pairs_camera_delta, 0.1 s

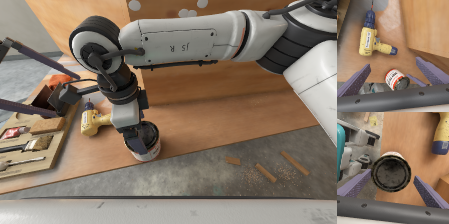R -88 64 366, 3 61 79, -20 -77 61, 121. L -324 -53 344, 48 30 82, 57 -82 -3, 128. Base. Head 0 51. Camera 1364, 0 -62 -78

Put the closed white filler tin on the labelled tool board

R: position x=+1 y=-4 z=-5 | L: position x=+18 y=+8 z=+0 rotation rx=-0.5 ry=-2.3 rz=+1.9 | base forward=+0 left=+0 turn_left=+0.0
